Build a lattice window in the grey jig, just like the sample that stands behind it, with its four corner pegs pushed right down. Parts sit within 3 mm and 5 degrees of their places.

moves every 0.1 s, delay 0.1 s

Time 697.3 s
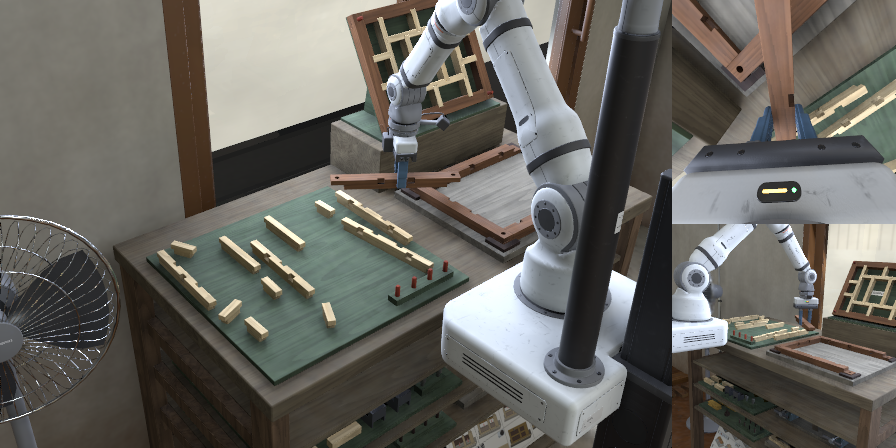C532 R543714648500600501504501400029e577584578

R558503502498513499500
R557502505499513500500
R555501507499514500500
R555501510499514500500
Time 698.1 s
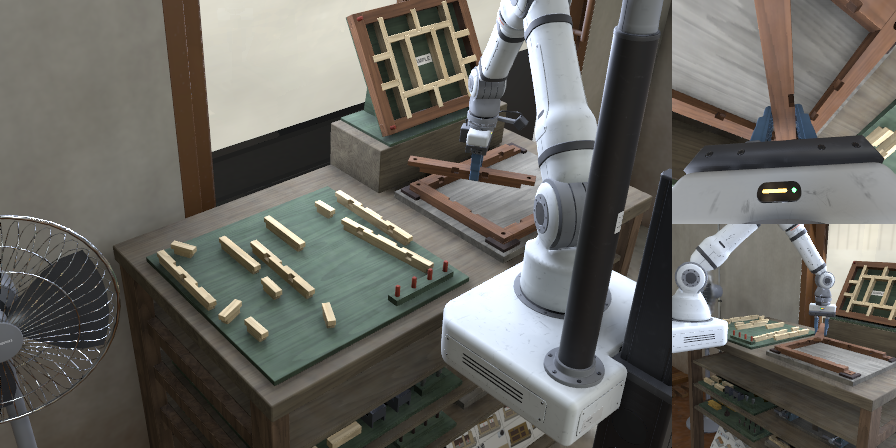C532 R588715658500600500466500406029e600584584

R552500520500513500500
R551500521500513500500
R551500523500513500500
R551500525500514500500
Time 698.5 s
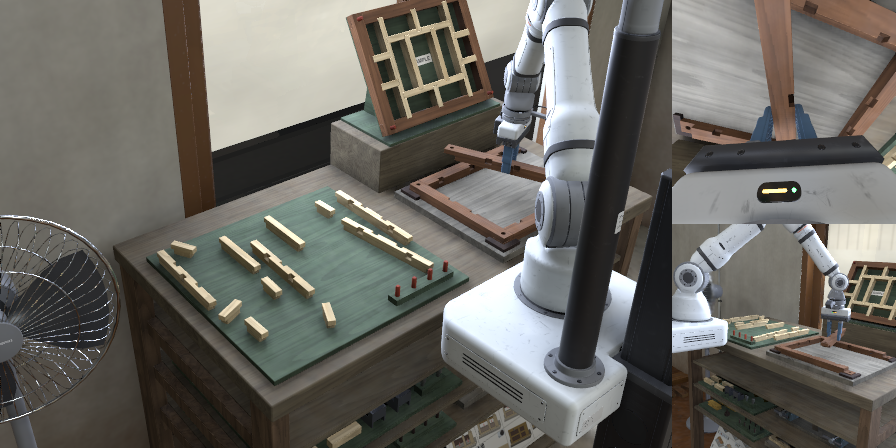C532 R609714667500600500448500415029e611589588

R550501526500513500500
R548503525500513500500
R546505524500513500500
R540509521499512500500
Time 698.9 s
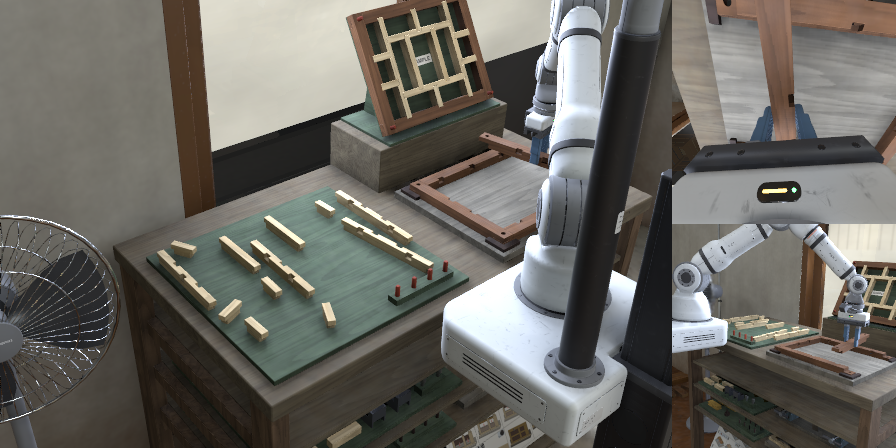C532 R630715678500600500432500426029e622598594

R533512517499510500500
R522516511499506500500
R512520503499503501500
R504519497
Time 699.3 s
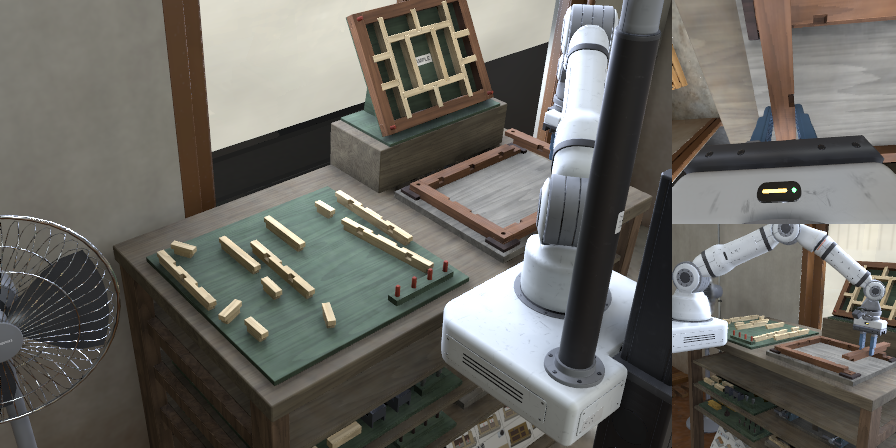C532 R644719687500600499422499437029e629610601

R501516493499501501500
R499511490
hold
hold
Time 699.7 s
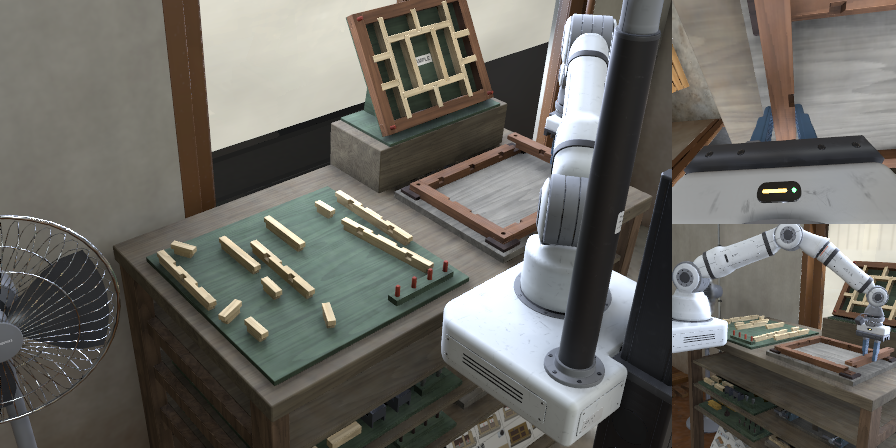C532 R645723689500600500421500439029e630615602

hold
R498507489
R497507489
hold
hold
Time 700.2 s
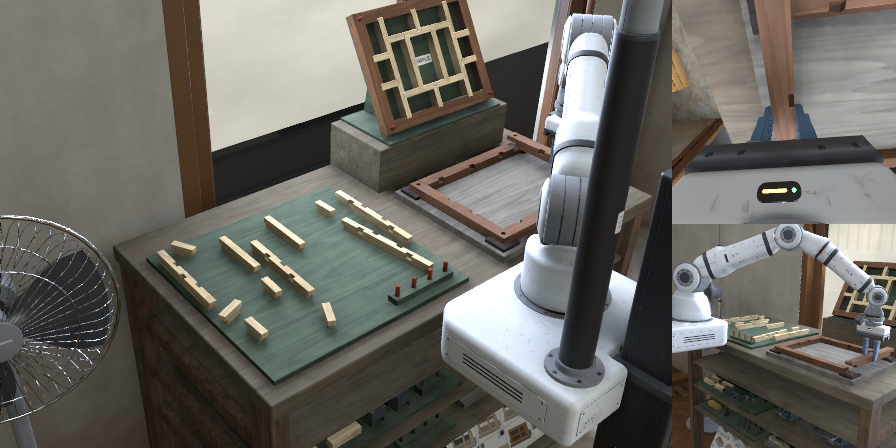C532 R645723690500600500421500439029e630614602

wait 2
R499508489498499501500
R499509489
R499511489
R499512489
R499512489
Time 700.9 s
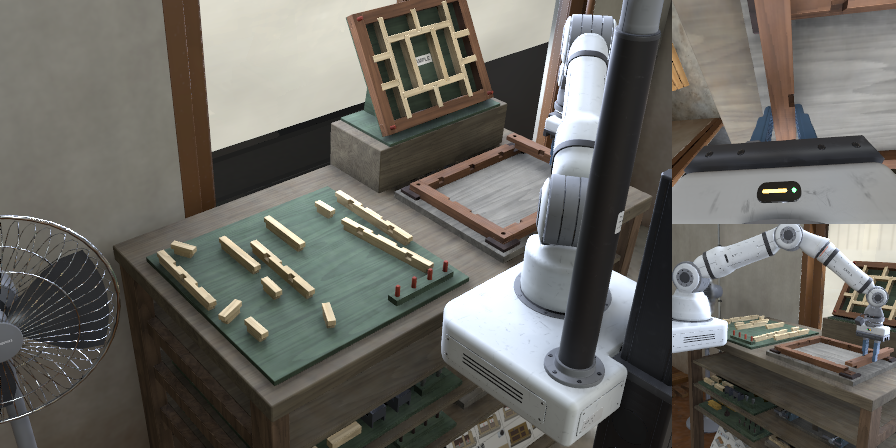C532 R645724690500600500422500438029e630615602

R498512490499500502500
R498511490
R499511489
R499510489
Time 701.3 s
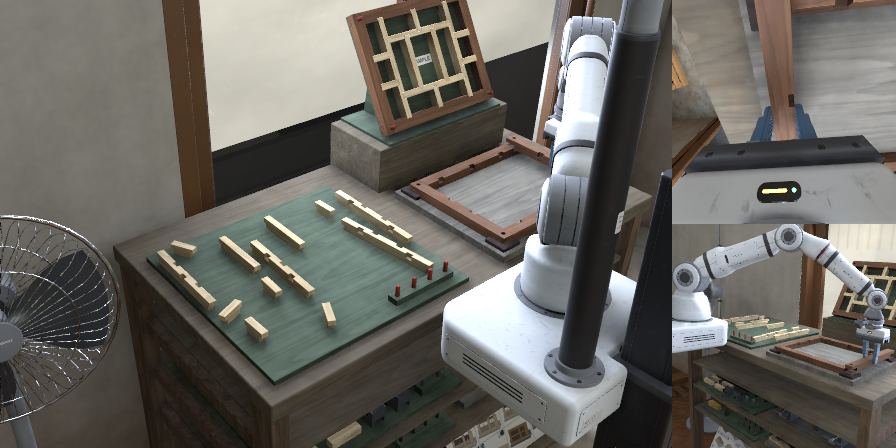C532 R645726690500600501421500438029e630616603

R498510488
R499509488
hold
R500508488
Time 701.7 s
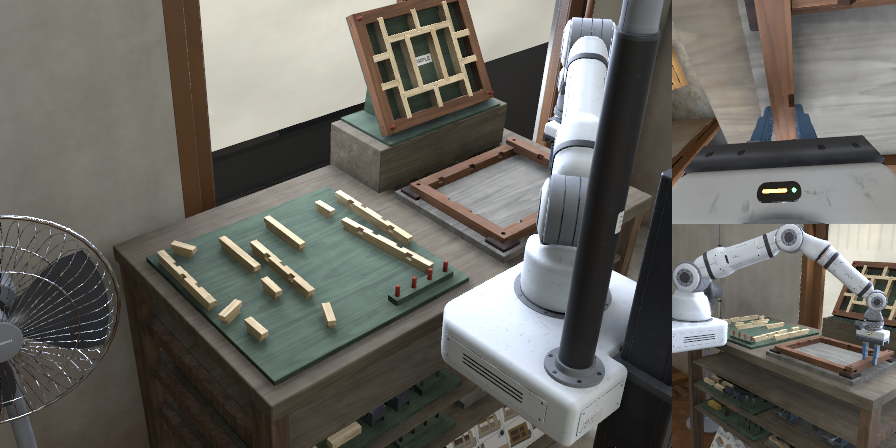C532 R645727690500600501421500438029e631617603

R499508488497500500500
R498509488
R497509488
R497510488
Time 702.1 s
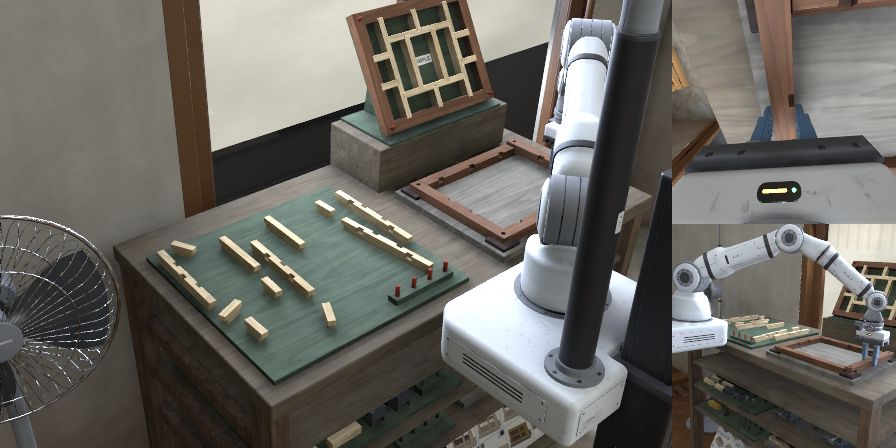C532 R645728690501600501421501438029e630617603

R498512488
R498514487
R498516487
hold
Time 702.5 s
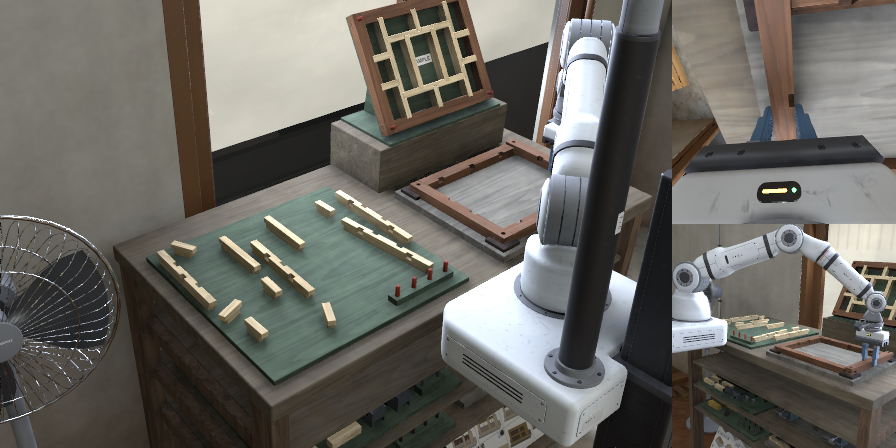C532 R645728690501600501421501438030e630617604

hold
R498512488
R498509488
R498507488
R499504489
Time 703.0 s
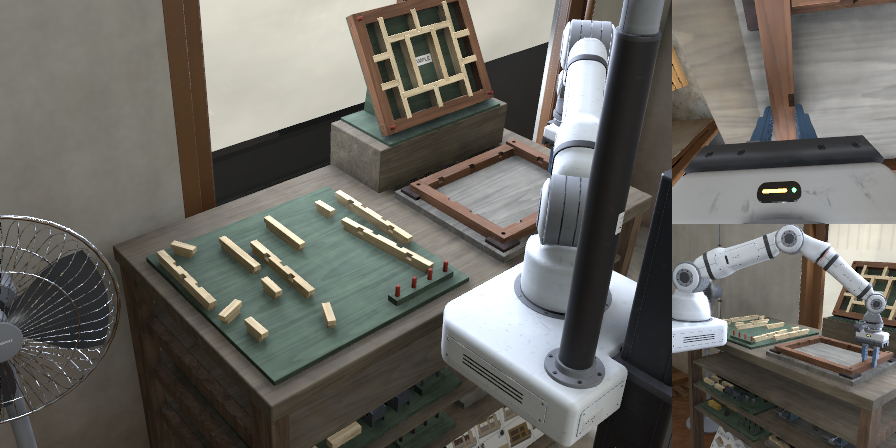C532 R645729690500600501421501438029e630618604

R499502489
R499501489498500502500
hold
R498507489
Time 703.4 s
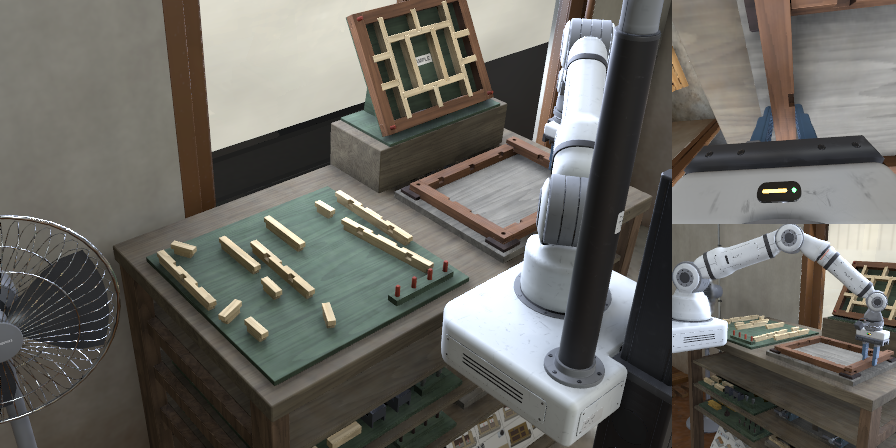C532 R645727690500600501421500438029e630617603

R499509488
hold
R500508487
R499509488497499500500
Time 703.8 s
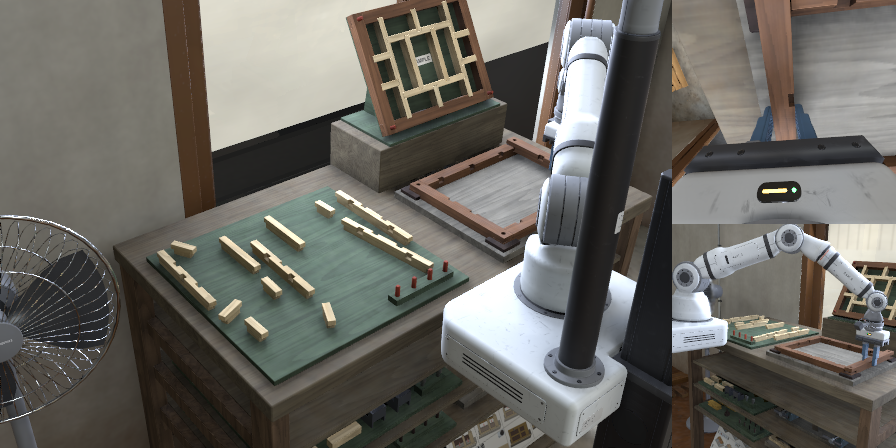C532 R645727690500600500421500439029e631617603

hold
R498509488
R498509488
R498511488
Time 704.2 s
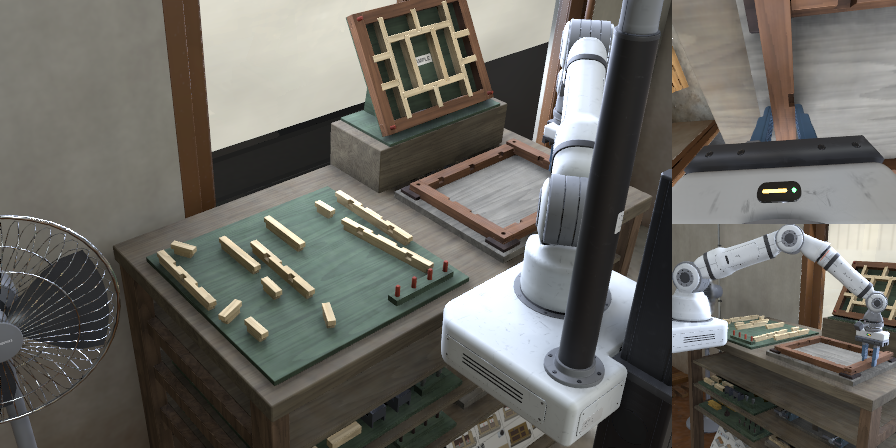C532 R645728689501600500421501438029e630617604

R498513489
R498513489
R498512488
hold
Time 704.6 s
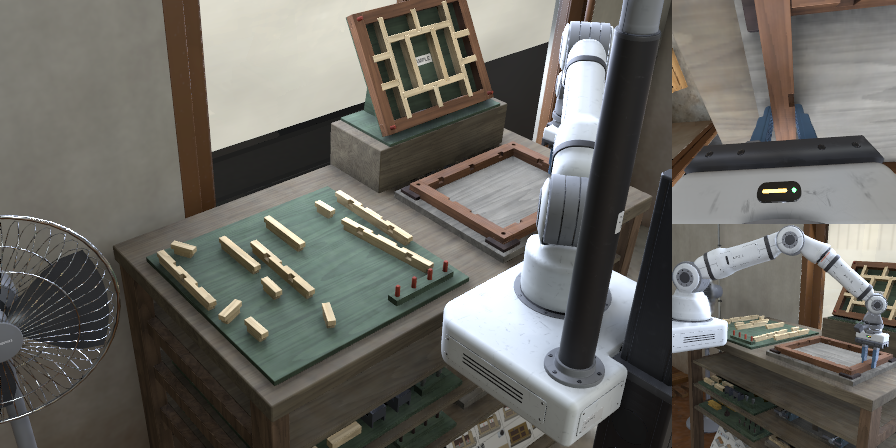C532 R645730689501600499422500438029e630619604

hold
R498508488
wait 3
R498507488
hold
hold
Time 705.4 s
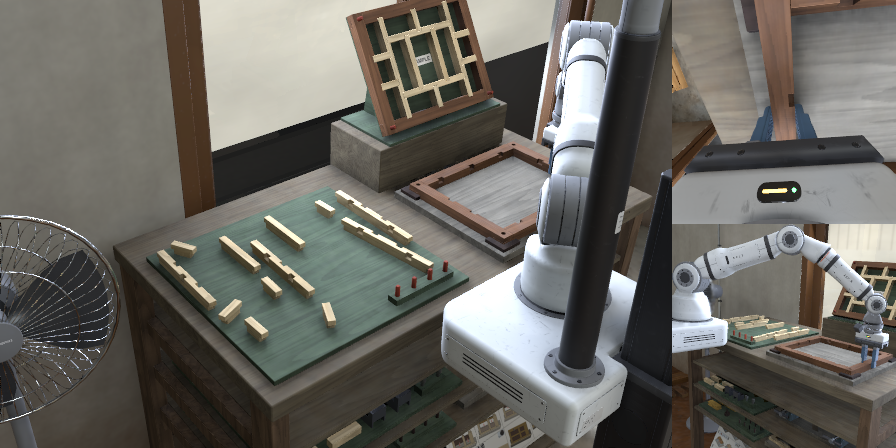C532 R645730689501600500421501438029e630618604

hold
R499507488498500501514
R499507488498500501507
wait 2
R498507489
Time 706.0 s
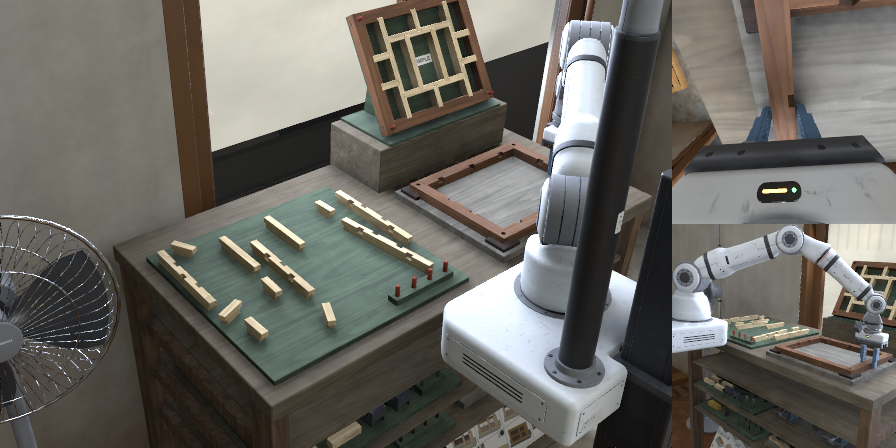C532 R645730689501600500421501438036e630618604

hold
hold
hold
R499501489
R498494489
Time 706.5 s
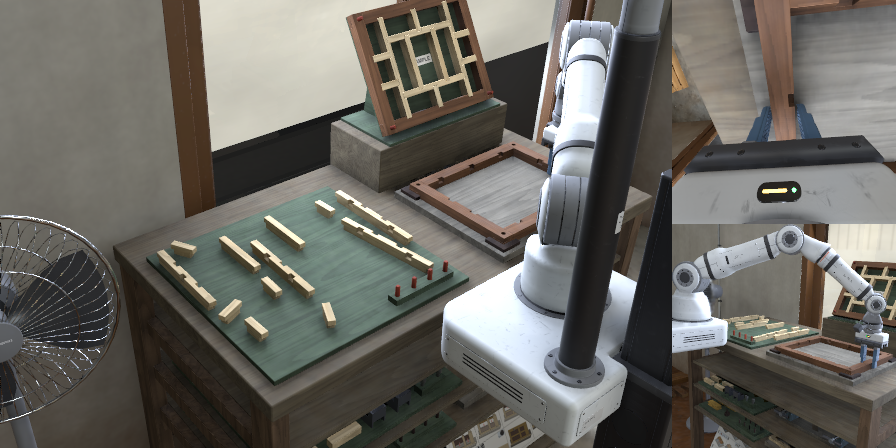C532 R645729689501600500421501438036e630618604

R494482487498499501500
R488475482498498501500
R476475474499496501500
R465482467499494501500
